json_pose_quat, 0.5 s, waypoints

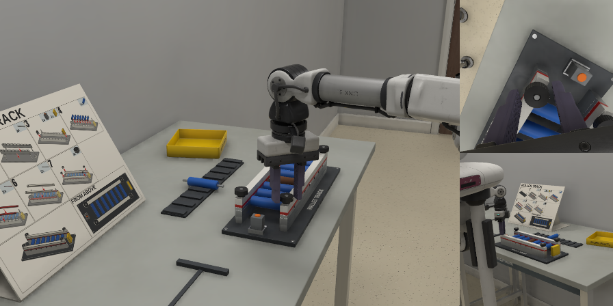R 658 78 905, 0 0 -100, 96 28 0, 37. Base. Camera 812 1077 1354, -4 -94 -34, -100 4 -1
{"arm": {"position": [0.658, 0.078, 0.905], "rotation": [0.002, -0.600, -0.800, 0.000], "gripper": 0.037}, "base": [0.000, 0.000, 0.000]}

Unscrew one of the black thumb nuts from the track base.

{"arm": {"position": [0.658, 0.078, 0.904], "rotation": [0.002, -0.719, -0.695, 0.000]}}
